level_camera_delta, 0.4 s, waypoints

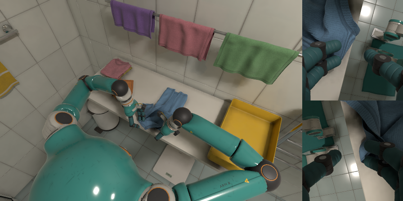R 32 765 382, -30 94 18, 69 8 72, 29, tips 0 -23 146, 12 23 147, -12 22 147. L -78 767 448, 29 94 -18, -35 -7 -93, 29, tips 0 23 145, 12 -22 147, -12 -23 147. Base. Camera 1667, -2 79 61, 100 2 0

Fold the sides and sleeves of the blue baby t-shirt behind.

R504457505506503496501t500499500i500500499m500501500 L504456505506497496501t500500500i500500500m500500500 B500500500
